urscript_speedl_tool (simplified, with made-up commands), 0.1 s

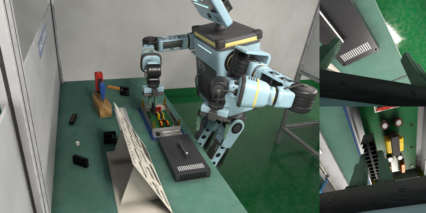R 0 699 1335, 2 100 0, 96 -2 30, 17. L 258 622 981, -1 100 -1, 90 0 -44, 110. Base. Camera 806, 3 46 89, 100 -6 0

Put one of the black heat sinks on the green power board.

right: speedl(in_tool([-0.014, 0.001, 0.063, 0.03, 0.03, 0.04]), a=5)
right: rq_move(255)
left: speedl(in_tool([0.000, 0.000, 0.000, 0.00, 0.00, 0.00]), a=5)
left: rq_move(0)
set_base([0.000, 0.000, 0.00])
